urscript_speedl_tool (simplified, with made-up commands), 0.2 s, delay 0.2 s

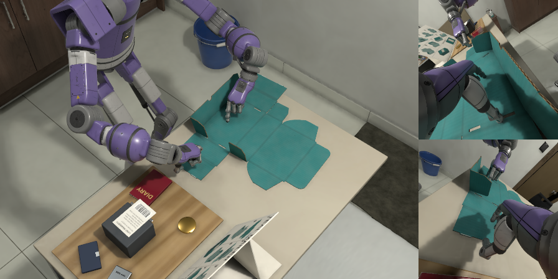R -107 1426 1036, 6 100 3, 76 -6 65, 30, tips 16 16 107, 16 78 108, 6 44 75, -10 40 66. L 63 1434 1294, 0 100 -1, 55 1 83, 71, tips 18 12 123, 15 -104 124, 6 -43 74, -10 -40 66. Base. Camera 2246, -2 78 63, 100 3 0

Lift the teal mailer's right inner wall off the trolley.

right: speedl(in_tool([-0.004, 0.000, 0.000, 0.00, 0.00, 0.00]), a=5)
right: rq_move(176)
right: set_thumb([0.000, 0.000, 0.000])
right: set_index([0.000, 0.000, 0.000])
right: set_middle([0.000, 0.000, 0.000])
right: set_ring([0.000, 0.000, 0.000])
left: speedl(in_tool([0.000, 0.000, 0.000, 0.00, 0.00, 0.00]), a=5)
left: rq_move(108)
left: set_thumb([0.000, 0.000, 0.000])
left: set_index([-0.002, 0.021, 0.005])
left: set_middle([0.000, 0.000, 0.000])
left: set_ring([0.000, 0.000, 0.000])
set_base([0.000, 0.000, 0.00])
